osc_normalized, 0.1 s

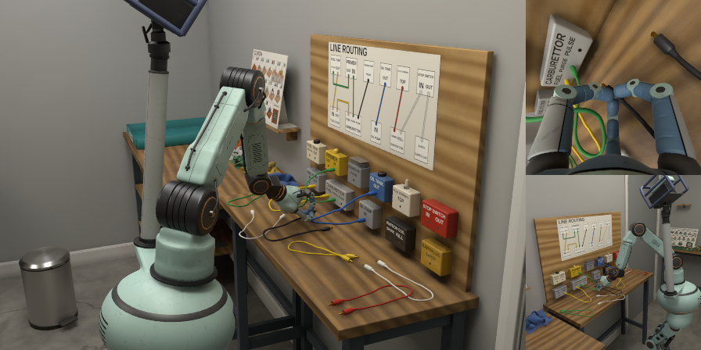R 463 344 35, 79 12 -61, -60 -9 -80, 6, tips 0 -8 130, 11 3 134, -12 6 134. Base. Camera -280 -1251 714, 32 90 -29, 94 -35 -2

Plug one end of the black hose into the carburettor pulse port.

[0.001, -0.002, 0.014, -0.013, 0.010, 0.003, 1.00, 0.000, 0.000, 0.000, 0.000, 0.000, 0.000, 0.000, 0.000, 0.000, 0.000, 0.000, 0.000]
